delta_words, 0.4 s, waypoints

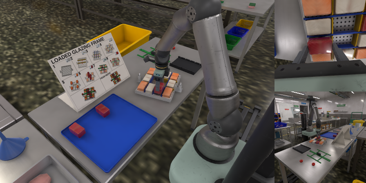R 120 678 846, 0 100 0, 38 0 92, 68. Base. Camera 749, -1 65 76, 100 1 0

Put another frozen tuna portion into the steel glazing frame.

R down 15 close 2
